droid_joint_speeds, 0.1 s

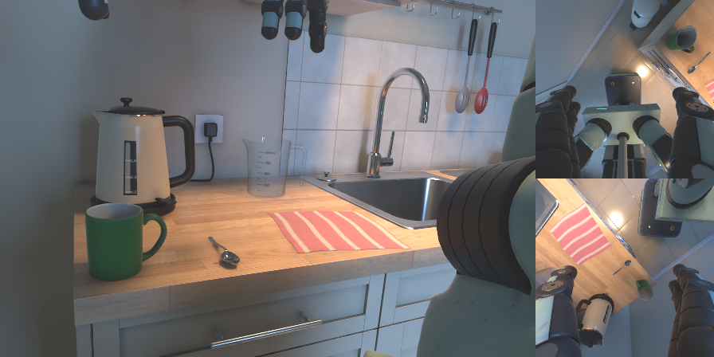R joints -23 -16 -19 95 -70 126 -134, 334 -413 363, 0 0 -100, 0 100 0, 152, tips 0 -92 177, 15 90 178, -15 90 178. L joints -47 25 -1 74 -53 118 96, 447 -42 356, 0 0 -100, 0 -100 0, 152, tips 0 92 177, 15 -91 178, -15 -91 178. Torso joints 485. Camera 159 179 290, 33 -92 -23, -93 -35 6

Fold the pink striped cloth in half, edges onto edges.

[0.00, -0.04, 0.02, 0.03, -0.02, 0.02, 0.01, 0.00, 0.000, 0.000, 0.000, 0.000, 0.000, 0.000, 0.000, 0.000, 0.000, -0.01, -0.03, 0.01, 0.04, 0.01, -0.02, 0.03, 0.00, 0.000, 0.000, 0.000, 0.000, 0.000, 0.000, 0.000, 0.000, 0.000, 0.000]
